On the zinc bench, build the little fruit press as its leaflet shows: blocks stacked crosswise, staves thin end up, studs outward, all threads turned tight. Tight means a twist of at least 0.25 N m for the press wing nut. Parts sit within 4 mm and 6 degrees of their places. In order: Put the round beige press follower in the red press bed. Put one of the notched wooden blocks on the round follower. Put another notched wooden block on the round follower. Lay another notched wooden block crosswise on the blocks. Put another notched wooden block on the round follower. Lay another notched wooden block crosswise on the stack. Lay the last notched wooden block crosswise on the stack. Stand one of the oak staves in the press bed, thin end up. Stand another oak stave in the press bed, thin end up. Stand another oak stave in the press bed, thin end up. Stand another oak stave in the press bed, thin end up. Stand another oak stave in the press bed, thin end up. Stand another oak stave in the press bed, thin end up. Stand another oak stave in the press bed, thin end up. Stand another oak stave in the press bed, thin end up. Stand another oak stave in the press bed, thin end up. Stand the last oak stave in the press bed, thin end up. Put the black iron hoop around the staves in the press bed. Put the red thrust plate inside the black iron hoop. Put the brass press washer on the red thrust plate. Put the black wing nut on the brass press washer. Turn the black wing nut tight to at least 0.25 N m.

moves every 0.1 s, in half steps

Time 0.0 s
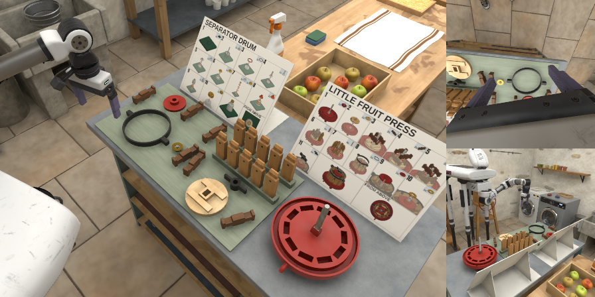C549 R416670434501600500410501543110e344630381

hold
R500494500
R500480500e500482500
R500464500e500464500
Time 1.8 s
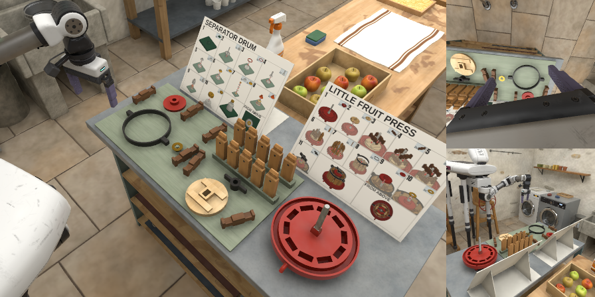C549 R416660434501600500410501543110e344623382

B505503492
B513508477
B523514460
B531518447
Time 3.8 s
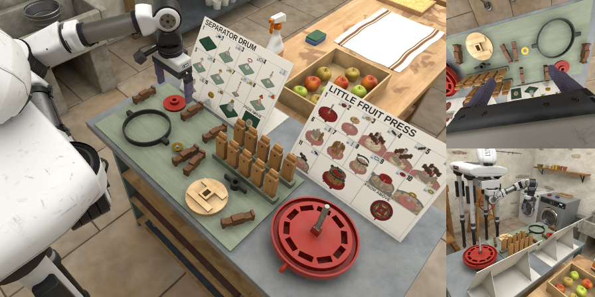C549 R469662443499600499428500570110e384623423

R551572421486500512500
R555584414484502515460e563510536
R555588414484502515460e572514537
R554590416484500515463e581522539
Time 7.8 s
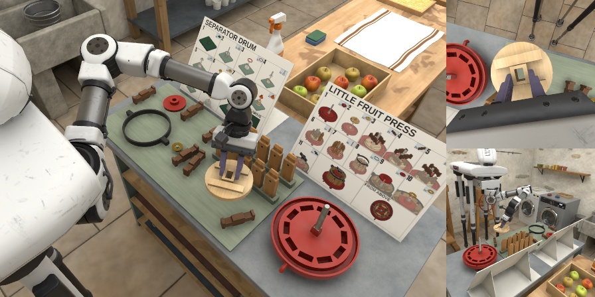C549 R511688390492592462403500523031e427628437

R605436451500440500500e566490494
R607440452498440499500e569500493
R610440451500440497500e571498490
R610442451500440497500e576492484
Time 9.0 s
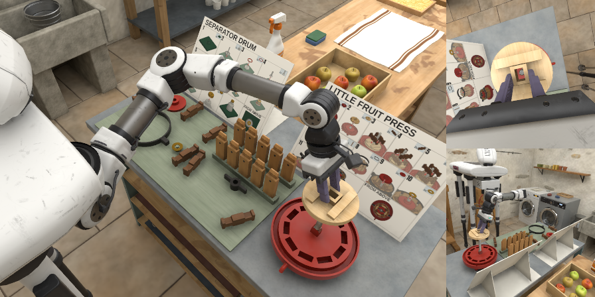C549 R567672364528592472428500431031e471628424

Re499510504
R499504502
R499500502500500500500
hold
hold
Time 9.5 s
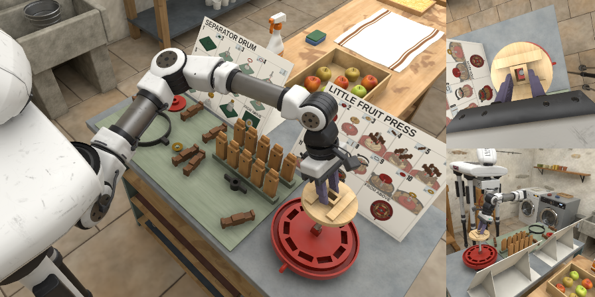C549 R566673364528592472428500431031e471629425

hold
R501506498
R501512498
R501516498
R500516500
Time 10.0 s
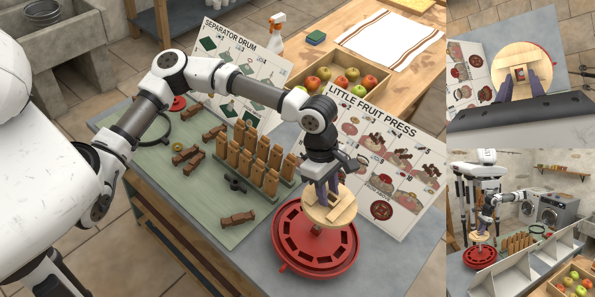C549 R567675364528592472428501431031e472630425

R500516500
R500520500
R500530500
R500540500
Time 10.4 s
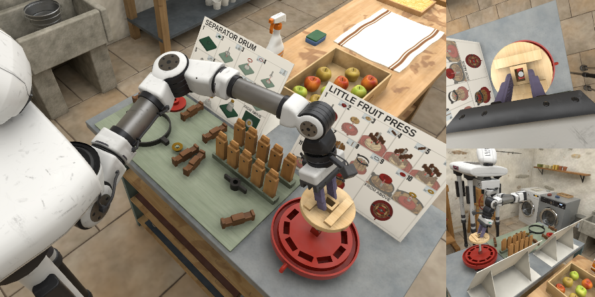C549 R567681364528592472428500431031e472633426

R500542500
R498540499
R499538502
R500538500
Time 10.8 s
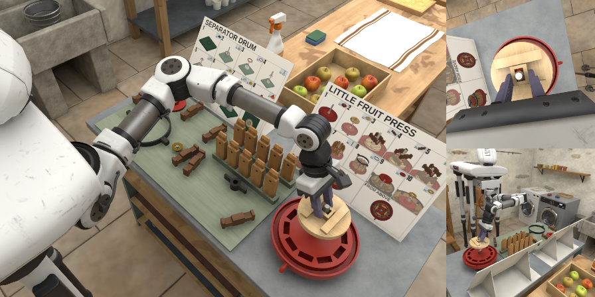C549 R567690364528592472428501431031e472637427

R500536500
R498534499
R498530499
R500530500
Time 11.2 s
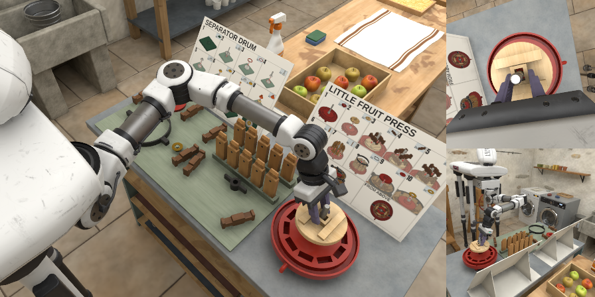C549 R567697364528592472428501431031e473640427

R500528500
R500524500
R499514502
hold
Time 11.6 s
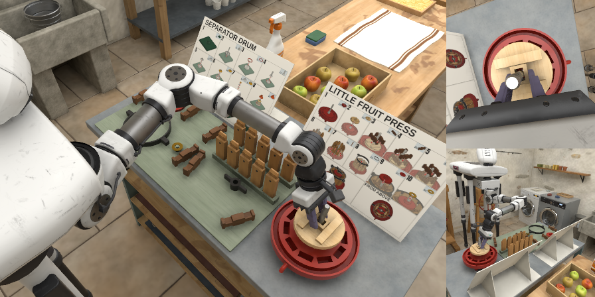C549 R567702364528592472428501431031e473642427

hold
hold
R500502500
R500506500
R500510500
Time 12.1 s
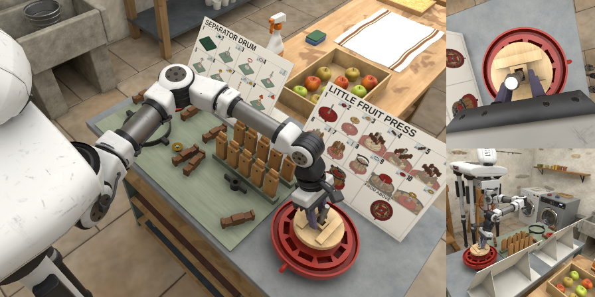C549 R567703364528592472428501431031e473643427

R501510498
R500510497498500499500
R500510500
R499510502
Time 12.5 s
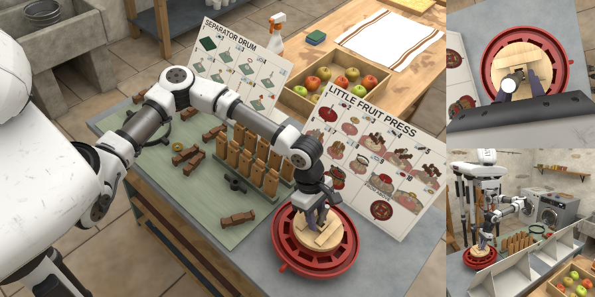C549 R567706364528592471428500431031e473644428

R500512500
R500512500
R500510500
R500510500
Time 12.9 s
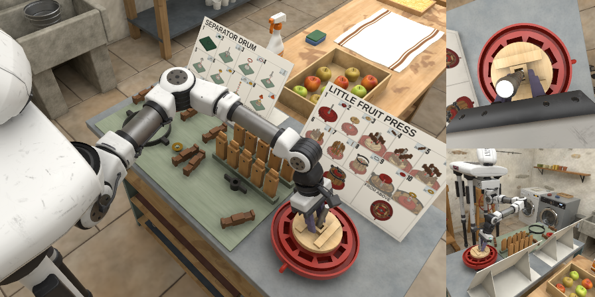C549 R567708364528592471428501431031e473645428

R500510500
R500510500
R498510499
R498508499
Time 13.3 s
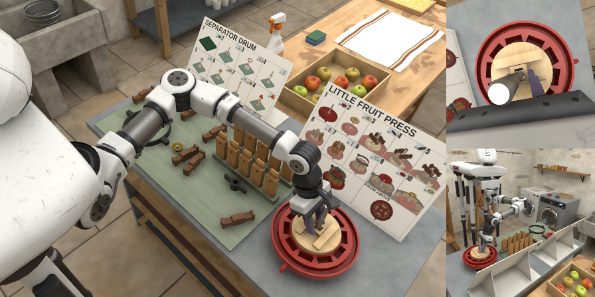C549 R567711364528592471428501431031e473647428

R500504500
hold
hold
R500502500500500500510
R500502500500500500506
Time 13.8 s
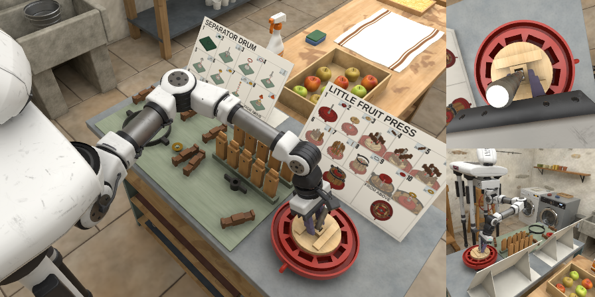C549 R567711364528592472428500431031e474647428

hold
R500500500
R500490500
R500472500
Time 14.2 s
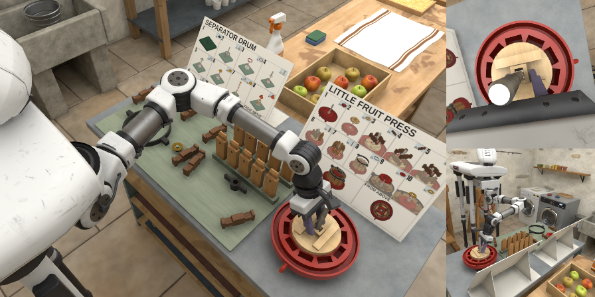C549 R567710364528592472428500431037e473646428

R500454500
R500442500
R500428500
R500408500
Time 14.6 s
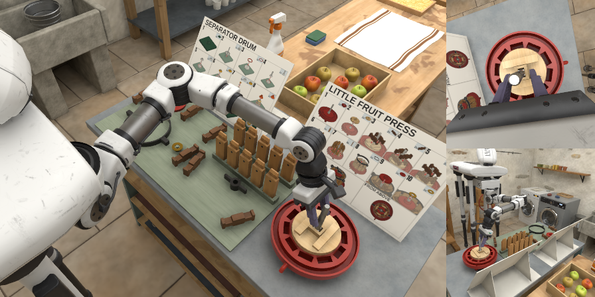C549 R567696364528592472428500431037e472641427

R499388502
R495376504
R490372503
R486370505
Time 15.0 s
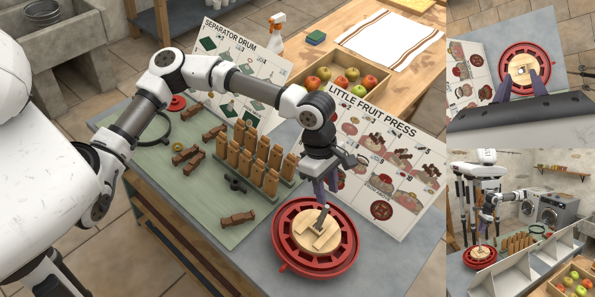C549 R565670364528592471428500431037e470629425

R470382510502512501500
R441404519503532502500
R418448527505556504500
R401500534506578505500
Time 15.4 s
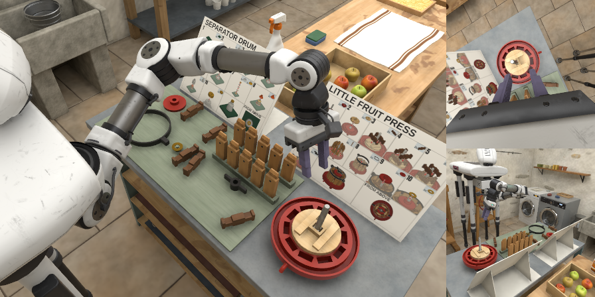C549 R552653369518593467411501454037e464624426

R398544535506590505500
R403572531508592503500
R417588529509592501500
R430600525509592501500e489564519
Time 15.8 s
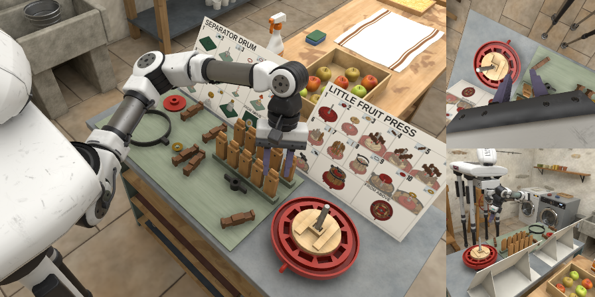C549 R533668375496595469402502519037e459637433

R445610522509594501500e489536512
R457614518508594499500e495528506
R467614515508592496500e500520503
R475618514506590495500e506532502
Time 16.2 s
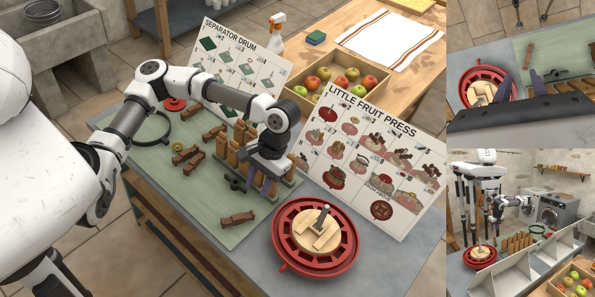C549 R524692379481597483435501576037e457645435

R485616511505580496500e512546501
R491612506502560497500e509554501
R496596502501536496500
R496568499501516498500
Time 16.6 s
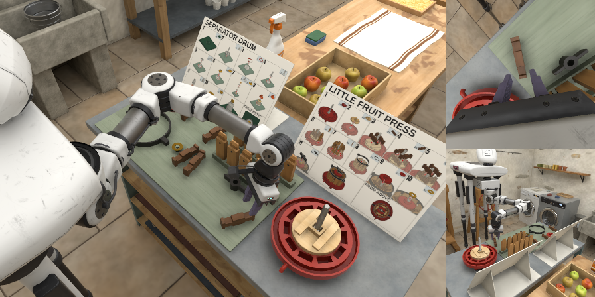C549 R522714381479597492469501595037e459655435

R496538499501504498500
hold
R498502499
hold
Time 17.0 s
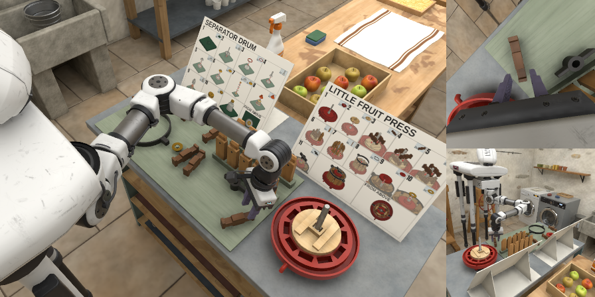C549 R522717380479598493469500595037e459657435

R500500500
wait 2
R496516499
R491532496
R491536496
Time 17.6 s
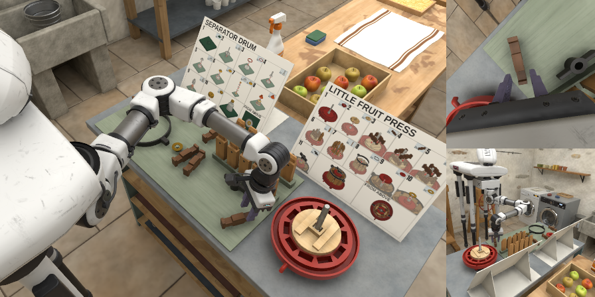C549 R521721380479598493469500595037e458659436

R492528497
R496516499
hold
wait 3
R500500500500500500462
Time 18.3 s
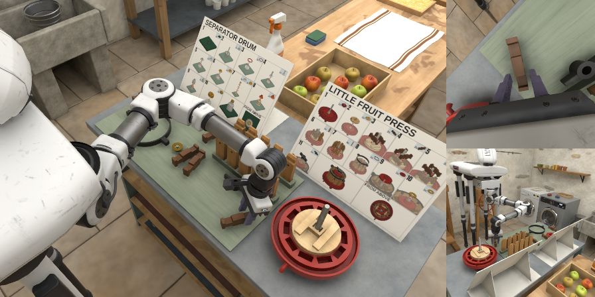C549 R520724380479598493469500595037e458660436

hold
hold
hold
hold
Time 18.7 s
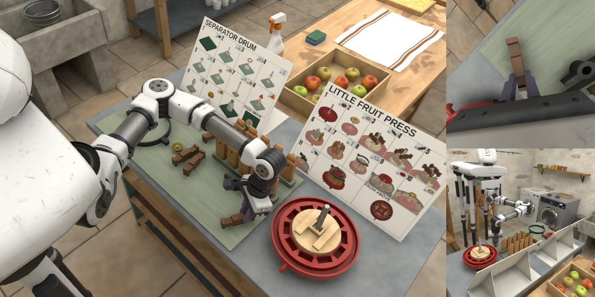C549 R520725380479598493469500595019e458660436

hold
R500490500
R500470500
R507450498500486500500
R515438493502460501500
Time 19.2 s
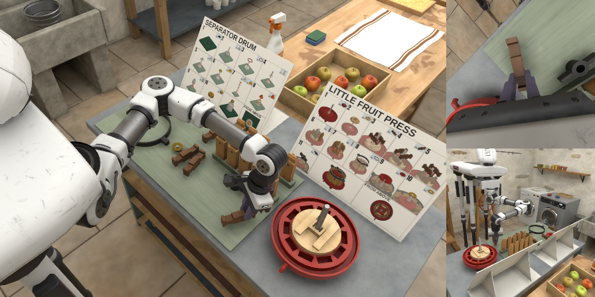C549 R520719380480598492465500594019e458658436

R525440486500436500500
R537450480500422500500
R545458476499416502500
R553466472498414499500
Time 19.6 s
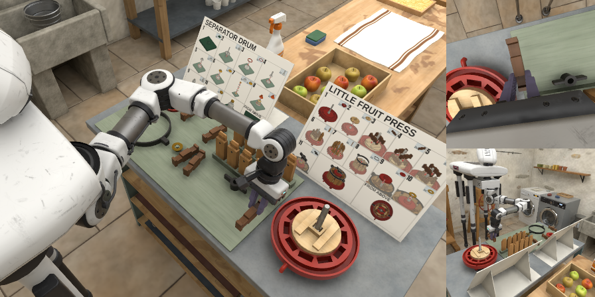C549 R528708376486597483423500563019e460652435

R556472471498414499500
R559476474500414500500
R559478474500414500500
R560480475501414498500
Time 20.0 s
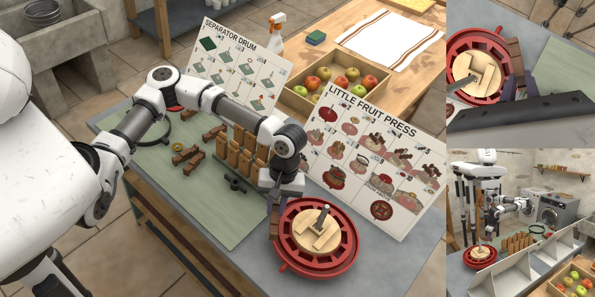C549 R540702370498597478400499505019e465647432

R559484474500414497500
R559484476498414499500
R559490476498422499500
R559496476501434498500
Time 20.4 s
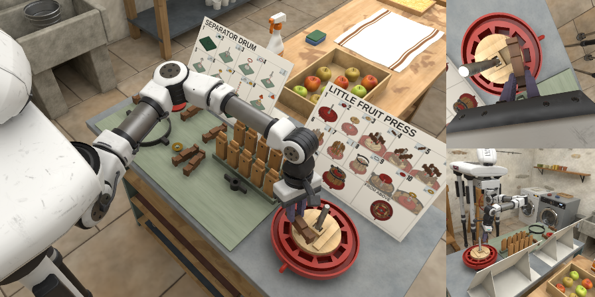C549 R552699364512597481415500447019e471641428

R546508481501454498500
R523522489498478499500
R505524496498494499500
R500514500
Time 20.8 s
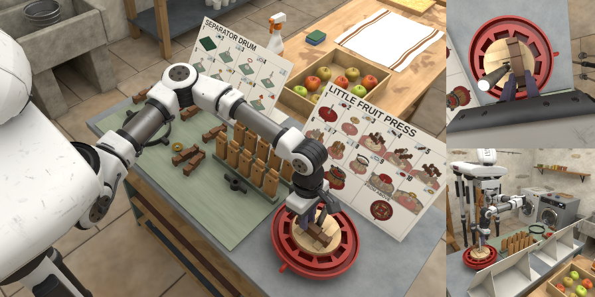C549 R558702362516597484428500430019e476640425

hold
hold
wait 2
R498502499
R497504500
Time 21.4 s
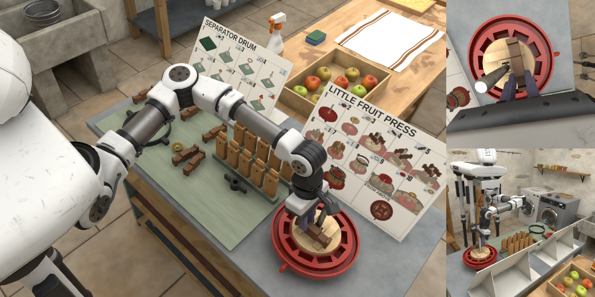C549 R558703362516597484428500431019e476641425

R497508500502498501500
R500510500
R500510500500500500500
R500510500
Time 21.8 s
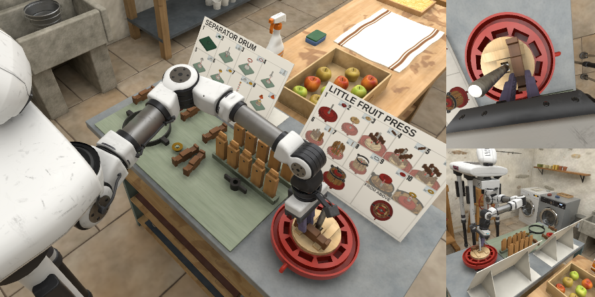C549 R558705362516597484428500430019e476641425

R499508502
R500508500
R500506500
R500504500
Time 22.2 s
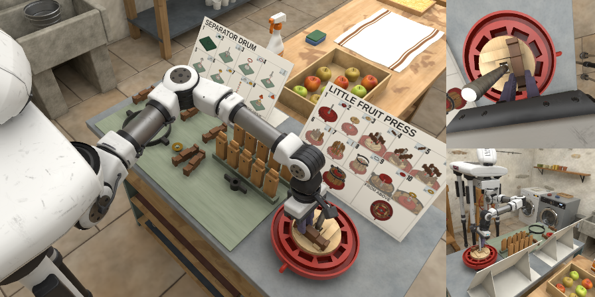C549 R558707362516597484428500430019e476642425

hold
hold
R500502500500500500510
R500502500500500500508
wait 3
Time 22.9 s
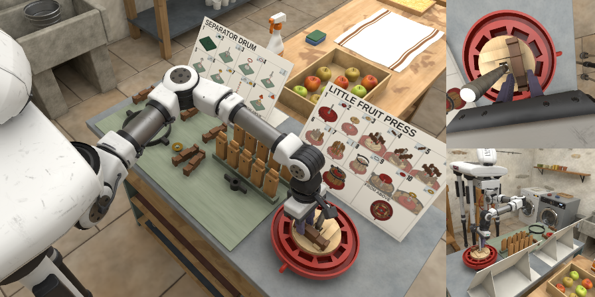C549 R558707362516597484428500430027e476642425

hold
R500488500
R500466500
R495444506500498500500
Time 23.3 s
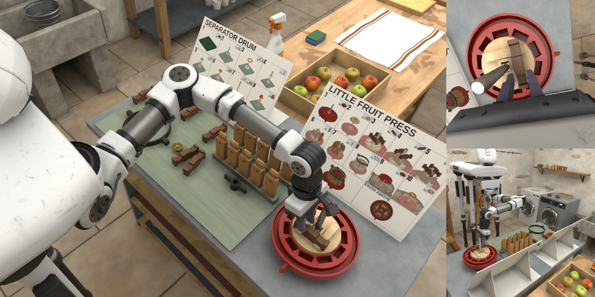C549 R558702362516597484429500430027e476641425

R487428518500496500500
R471426543500486500500
R449436577500472500500
R431454601500460500500
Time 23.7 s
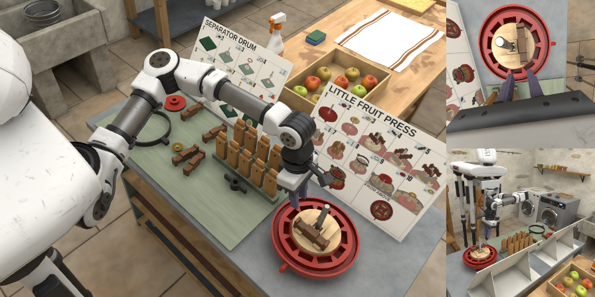C549 R550688374518597487439501420027e466633429

R424470611499454502500
R423484612499452502500
R425492613500454500500
R422496614500454500500
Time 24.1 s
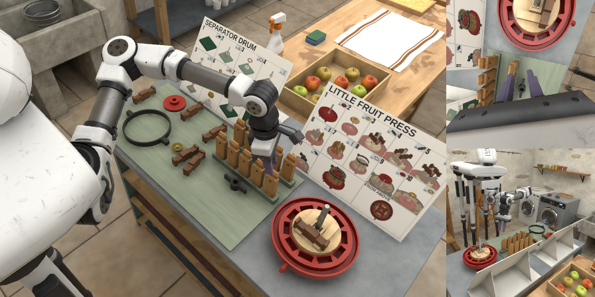C549 R534684398522597493470500405027e440629436

R421498615499452502500
R421500615500452503500
R422502614502452501500
R422506614500452500500
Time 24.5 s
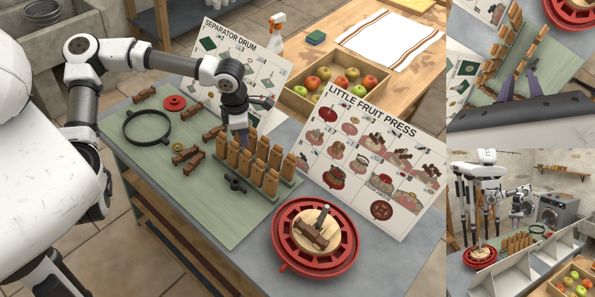C549 R517685422523597501505500400027e417627436

R422512614500452500500
R423522612500452500500
R425534609500452500500
R429552601500454500500
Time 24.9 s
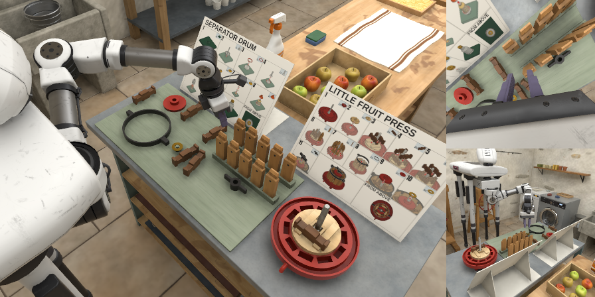C549 R501690446522597508539499408027e400629432

R434572593502454501500
R449590574502460501500
R466604550500470500500
R483596527500482500500
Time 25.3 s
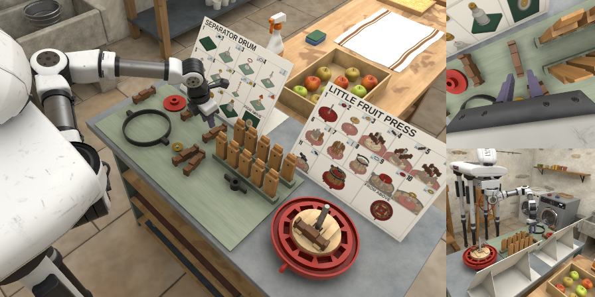C549 R491710460519597513562499421027e393636432

R496570512
R502540504
R503516500
hold
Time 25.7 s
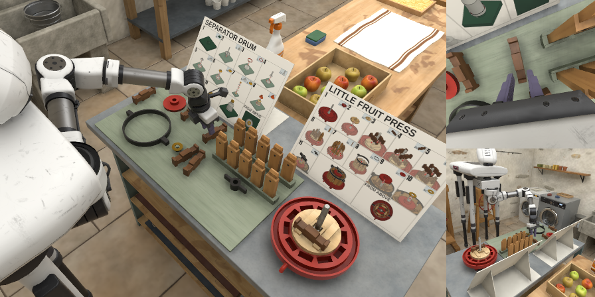C549 R492717461518597514563499422027e394641433

hold
R500500500
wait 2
R502516504500498500500
R502532507
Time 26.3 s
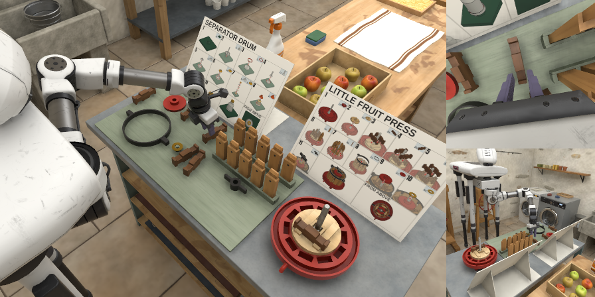C549 R492720462518597514564499423027e395642434

R505534506
R505528504502500501500
R503516502
hold
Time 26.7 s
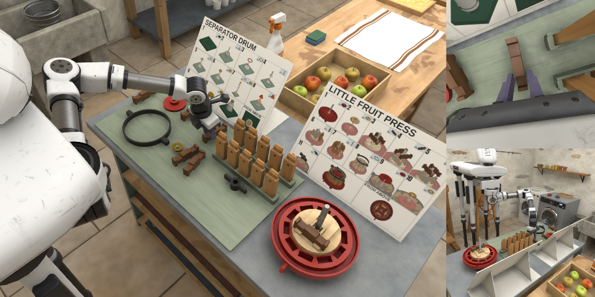C549 R493724462517597515564500423027e396644435

hold
hold
hold
R500500500500500500473
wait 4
